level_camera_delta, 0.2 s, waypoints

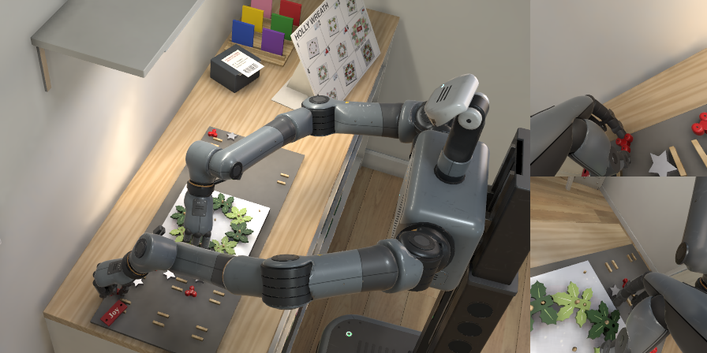R -59 1414 1089, -13 98 14, 2 15 -99, 34, tips 17 12 124, 27 81 125, 6 44 74, -13 40 66. L -250 1459 957, 0 100 0, 100 0 -6, 7, tips 16 -30 123, 25 -63 125, 6 -45 64, -14 -43 57. Base. Camera 1486, 5 73 68, 100 -7 0

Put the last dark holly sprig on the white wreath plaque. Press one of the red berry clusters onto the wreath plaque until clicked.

R499506499500502499501t500499500i500500499m500500501 L500501501500500500493t502489497i499512496m500500500r500500500 B500500500
